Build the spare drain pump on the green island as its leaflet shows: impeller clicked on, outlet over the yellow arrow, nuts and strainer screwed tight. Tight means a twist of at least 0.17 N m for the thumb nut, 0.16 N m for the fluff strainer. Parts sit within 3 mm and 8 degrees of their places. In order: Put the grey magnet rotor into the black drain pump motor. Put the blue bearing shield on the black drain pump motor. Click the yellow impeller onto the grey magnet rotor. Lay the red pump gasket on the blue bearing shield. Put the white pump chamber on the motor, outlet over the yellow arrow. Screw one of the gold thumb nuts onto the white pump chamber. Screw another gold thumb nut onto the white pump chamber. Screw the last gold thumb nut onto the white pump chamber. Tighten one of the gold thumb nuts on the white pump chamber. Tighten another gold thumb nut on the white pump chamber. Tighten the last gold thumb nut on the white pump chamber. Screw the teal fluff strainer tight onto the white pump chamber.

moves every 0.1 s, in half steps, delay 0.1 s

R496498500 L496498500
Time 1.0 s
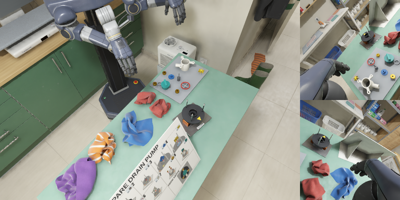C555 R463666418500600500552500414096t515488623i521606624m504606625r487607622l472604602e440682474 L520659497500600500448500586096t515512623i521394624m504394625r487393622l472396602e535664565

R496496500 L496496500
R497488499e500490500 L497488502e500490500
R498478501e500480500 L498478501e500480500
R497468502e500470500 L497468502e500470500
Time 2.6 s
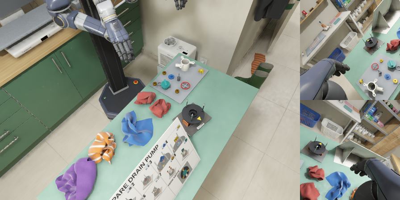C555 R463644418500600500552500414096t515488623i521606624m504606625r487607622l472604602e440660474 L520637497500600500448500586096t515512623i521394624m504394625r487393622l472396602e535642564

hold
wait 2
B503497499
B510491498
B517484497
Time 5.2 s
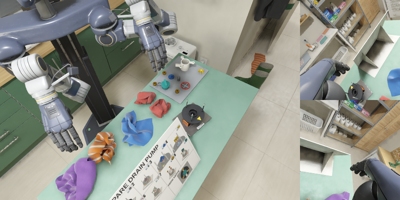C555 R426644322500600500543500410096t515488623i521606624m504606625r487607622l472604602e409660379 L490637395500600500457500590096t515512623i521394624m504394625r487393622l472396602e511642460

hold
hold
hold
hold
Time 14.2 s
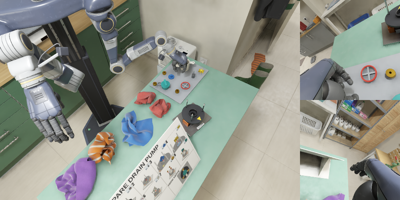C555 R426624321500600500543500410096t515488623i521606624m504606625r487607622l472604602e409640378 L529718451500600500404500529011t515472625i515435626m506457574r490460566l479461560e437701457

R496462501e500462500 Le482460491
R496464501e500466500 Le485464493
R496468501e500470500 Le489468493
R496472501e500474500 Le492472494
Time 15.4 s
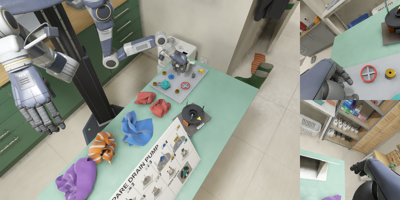C555 R426610321500600500543500410096t515488623i521606624m504606625r487607622l472604602e409626378 L529718451500600500404500529011t515472625i515435626m506457574r490460566l479461560e431687454

L546484511
L569482514
L577486515e578488528
L573492515
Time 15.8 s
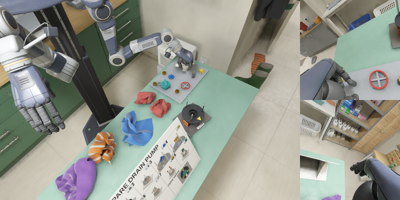C555 R426610321500600500543500410096t515488623i521606624m504606625r487607622l472604602e409626378 L540715453500600500404500529011t515472625i515435626m506457574r490460566l479461560e442687460

L555496511
L530498508
L512496504
hold
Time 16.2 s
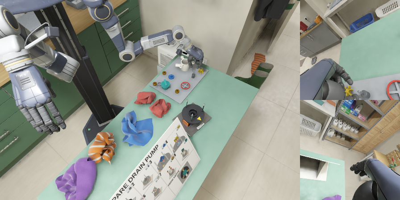C555 R426610321500600500543500410096t515488623i521606624m504606625r487607622l472604602e409626378 L553714455499600500404500529011t515472625i515435626m506457574r490460566l479461560e455684463

hold
hold
L499504503
L497510503
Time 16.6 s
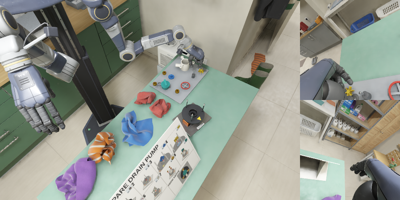C555 R426610321500600500543500410096t515488623i521606624m504606625r487607622l472604602e409626378 L553714456500600500404500529011t515472625i515435626m506457574r490460566l479461560e455684463

L497518503
L497522503
L496520501
L496520501
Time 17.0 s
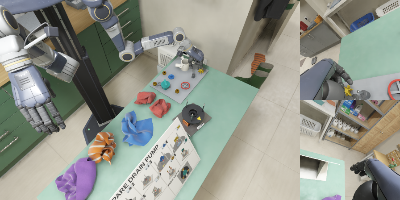C555 R426610321500600500543500410096t515488623i521606624m504606625r487607622l472604602e409626378 L554718456500600500404500529011t515472625i515435626m506457574r490460566l479461560e454684463

L498522501
L496524501
L496520501
L498514501
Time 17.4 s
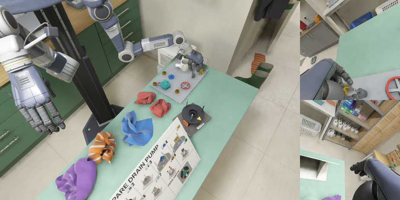C555 R426610321500600500543500410096t515488623i521606624m504606625r487607622l472604602e409626378 L553723456500600500404500529011t515472625i515435626m506457574r490460566l479461560e453684463

hold
hold
Lt500494500i500505500
Lt500493500
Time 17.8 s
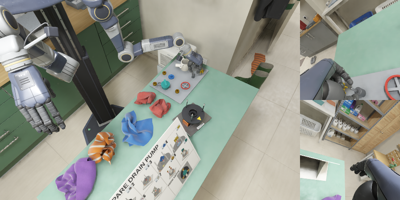C555 R426610321500600500543500410096t515488623i521606624m504606625r487607622l472604602e409626378 L554726456500600500404500529011t515472625i515435626m506457574r490460566l479461560e453685462

Li500506500
Lt500494500i501506500
Lt500494500i501506500
Lt500494500i501506500
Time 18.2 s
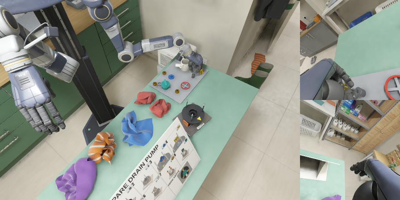C555 R426610321500600500543500410096t515488623i521606624m504606625r487607622l472604602e409626378 L553725456500600500404500529001t515465625i516441626m506457574r490460566l479461560e453685462

Lt500494499i501506499
Li501505498m500500499r500500499l500500499
Lt501492497i501508497m500500497r500500497l500500497
hold
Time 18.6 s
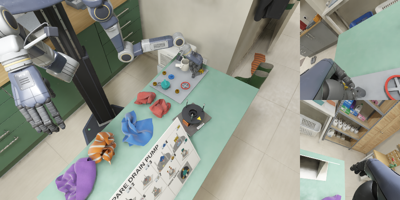C555 R426610321500600500543500410096t515488623i521606624m504606625r487607622l472604602e409626378 L553725456500600500404500529000t515462625i516445626m506457574r490460566l479461560e453685462

Lt501490497i501510497m500500497r500500497
Lt501491497m500500497r500500497l501499497
hold
Lm500500497r500500497
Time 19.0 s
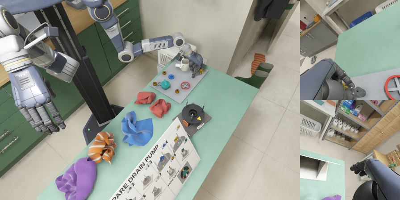C555 R426610321500600500543500410096t515488623i521606624m504606625r487607622l472604602e409626378 L554725456500600500404500529000t515461625i516445626m506456570r490460562l479461557e453685462

Lm500500497r500500497l500500498
L496496499t501493498i501507498m500500497r500499498
L497490497t501494498i501506498l500499499
L497480491m500499500
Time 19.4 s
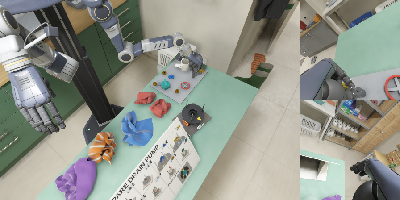C555 R426610321500600500543500410096t515488623i521606624m504606625r487607622l472604602e409626378 L553725456500600500404500529000t515461625i516445626m506456567r490460559l479460554e452685462

L495464479m500500501r499499501l500500501
L491450463
L488438443
L486432429
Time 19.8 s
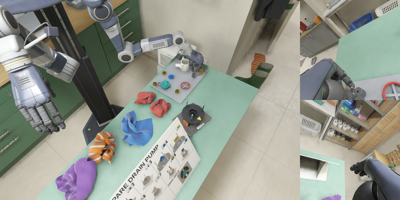C555 R426610321500600500543500410096t515488623i521606624m504606625r487607622l472604602e409626378 L553718451500600500404500529000t515462625i516445626m506456567r490459560l478460554e453685462

L485432421500498500500
L485436414
L484440410t501493498i501507498e535490496
L484442410t500492498i501508498
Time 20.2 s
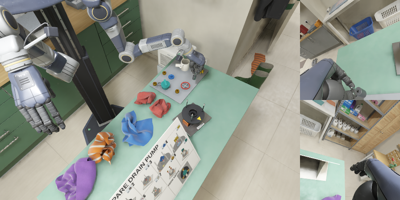C555 R426610321500600500543500410096t515488623i521606624m504606625r487607622l472604602e409626378 L550704433500600500404500528000t515462625i516445626m506456567r490459560l478460554e456684460

L484446410t501491497m500500499r500500499l501500499
L482450407500498500500t501490497i502509497r500499499
L481452403m500499498r500499498l500499498
L483458402
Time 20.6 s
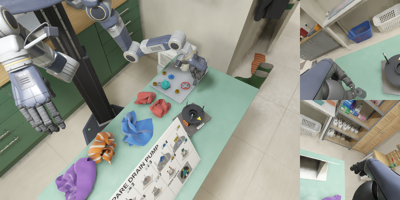C555 R426610321500600500543500410096t515488623i521606624m504606625r487607622l472604602e409626378 L547692412500600500404500527000t515461625i516445626m506456567r490459559l479460554e465681457

L484472404
L482484407t501492498
L483498421t501494499i500506498m500500501l501500501
L488510441r500500501l501501501
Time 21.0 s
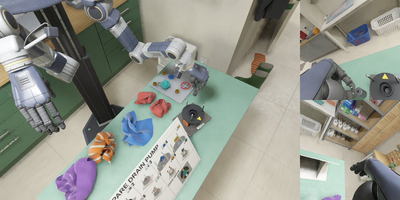C555 R426610321500600500543500410096t515488623i521606624m504606625r487607622l472604602e409626378 L543686390500600500404500527000t515461625i517445626m506455565r490458558l478459552e474676448

L491516463m500501502r500501502l501501502
L493514481t502493498
L495508493
hold
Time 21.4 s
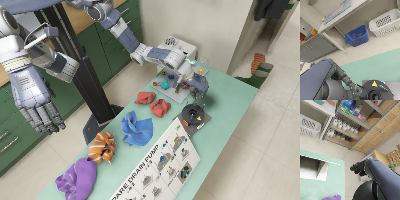C555 R426610321500600500543500410096t515488623i521606624m504606625r487607622l472604602e409626378 L542689381500600500404500527000t515461625i516445626m506456567r490459560l479460554e475675444

hold
L496502501499498498500e502500506
L496510501497498497500
L495524504497500497500
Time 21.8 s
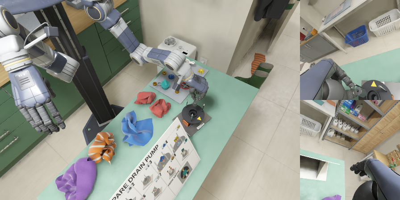C555 R426610321500600500543500410096t515488623i521606624m504606625r487607622l472604602e409626378 L542690380501600500404500526000t515461625i516445626m506456567r490459560l479460554e475675445

L495538504499500496500
L497552503
L496560501
L496560501
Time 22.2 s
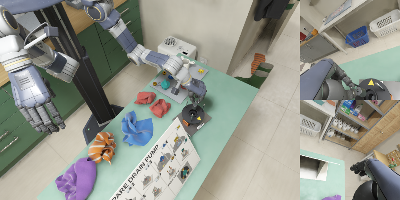C555 R426610321500600500543500410096t515488623i521606624m504606625r487607622l472604602e409626378 L542699381503600499404503526000t515461625i516445626m506456567r490459560l479460554e471678447

L496552501
L496540501
L496530501
L496526501
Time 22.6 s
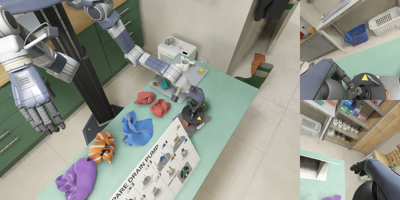C555 R426610321500600500543500410096t515488623i521606624m504606625r487607622l472604602e409626378 L542711381503600499403503526000t515461625i516445626m506456567r490459560l479460554e467680448

L498524501
L498524501
L496522501
L496516501
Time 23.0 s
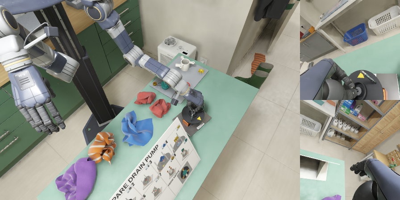C555 R426610321500600500543500410096t515488623i521606624m504606625r487607622l472604602e409626378 L542717381503600499403503526000t515461625i516445626m506456567r490459560l479460554e465681448

L498510501
L496504501
L496500501
Lt500494498i501507498m500500501
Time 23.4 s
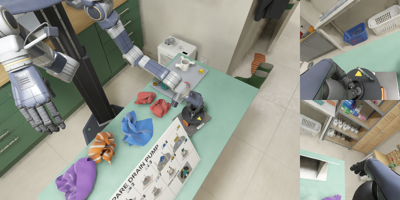C555 R426610321500600500543500410096t515488623i521606624m504606625r487607622l472604602e409626378 L542720381503600499403503526000t515461625i516445626m506456567r490459560l479460554e464681449

hold
Lt500496498i501505498
Lt500498500i500502500
Lt501500500i500499500m500500499
Lt501502500i500498500
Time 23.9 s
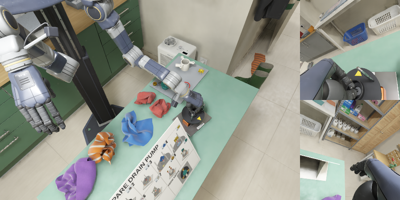C555 R426610321500600500543500410096t515488623i521606624m504606625r487607622l472604602e409626378 L542720381503600499403503526000t515462625i516445626m506456568r490459560l479460554e464681449

Lt501504500i500497499
Lt500504500i499494500
Lt500508499i499489498m500500503r500500502l500500502
Lt500506499i499493499m500500505r500500503
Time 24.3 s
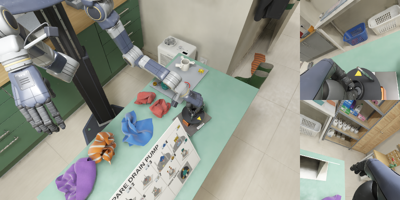C555 R426610321500600500543500410096t515488623i521606624m504606625r487607622l472604602e409626378 L542720381503600499403503526001t515465625i516442626m506456567r490459560l479460554e464681449

Lt500504499i500497499m500500505r500499503
Lm500501503r500500502l500500502
Lt500503501m500500502r500500502
Lt500498500i500502499r500501503l501501503
Lt500494499i500506499m500499498r500501500l501501500
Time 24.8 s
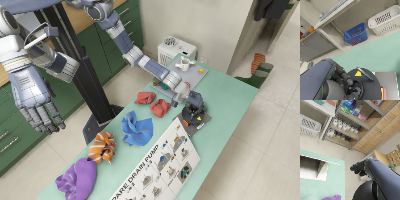C555 R426610321500600500543500410096t515488623i521606624m504606625r487607622l472604602e409626378 L542720381503600499403503526007t515468624i516436625m506457573r490459564l478460557e464681449

Lm500500497r500500497l500500498
Lm500500497r500500497l501500497
L498496501t499509501i499493501m500500502r500500502l500500502
L498490501t500510501m500500502r500501503l500500502
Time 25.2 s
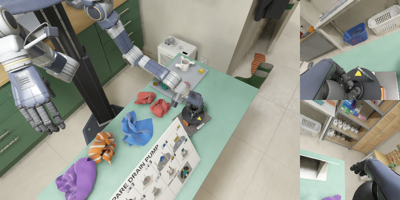C555 R426610321500600500543500410096t515488623i521606624m504606625r487607622l472604602e409626378 L542720381503600499403503526000t515463623i516441624m507457570r490459562l479460556e464681449

L498480501t500509501l500500502
L496468501t500506500i500495500m500500502r500500501l500500501
L497454503i500496500r500500501e515492501
L496442506t500504500i500496500e520492502
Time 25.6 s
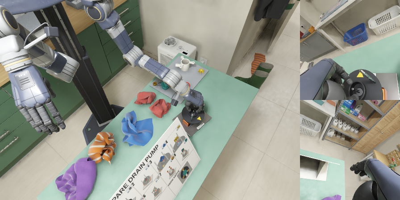C555 R426610321500600500543500410096t515488623i521606624m504606625r487607622l472604602e409626378 L542716381503600499403503526013t515473624i515434625m507457573r490460565l479461559e465681448

L493434511
L484440527
L478448546
L468466566501502502500
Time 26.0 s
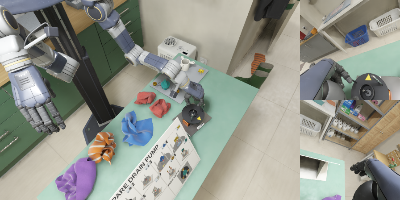C555 R426610321500600500543500410096t515488623i521606624m504606625r487607622l472604602e409626378 L540703384503600498403503526019t515477624i515430625m507456574r490460566l479461559e467680449

L461482581
L458498593
L460508597
L460516599
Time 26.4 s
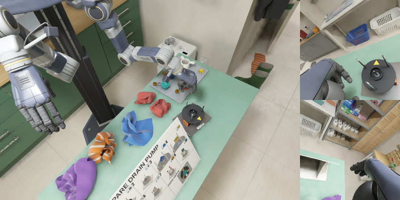C555 R426610321500600500543500410096t515488623i521606624m504606625r487607622l472604602e409626378 L532699404502600498404503527019t515477624i515430625m507456574r490460566l479461559e449686456

L463522600503502501500
L467526600
L469530600501500502500
L471536599501500502500
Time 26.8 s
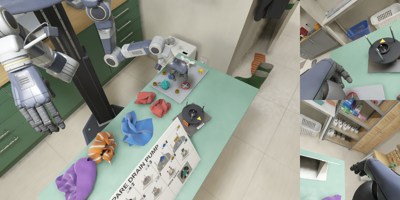C555 R426610321500600500543500410096t515488623i521606624m504606625r487607622l472604602e409626378 L525704423502600499404502528019t515477624i515430625m507456574r490460566l479461559e434687456

L475540598
L480544594503502501500
L484548588
L490548574
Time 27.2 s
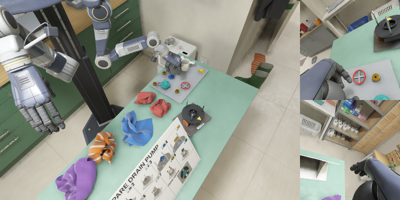C555 R426610321500600500543500410096t515488623i521606624m504606625r487607622l472604602e409626378 L520713445501600500404501528019t515477624i515430625m507456574r490460566l479461559e422685452

L493542558
L494532538
L497522522
hold
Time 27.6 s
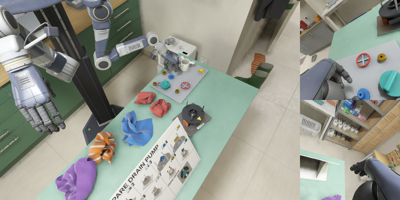C555 R426610321500600500543500410096t515488623i521606624m504606625r487607622l472604602e409626378 L518722458501600500404501528019t515477624i515430625m507456574r490460566l479461559e420685450

L497500503
hold
hold
L498506501
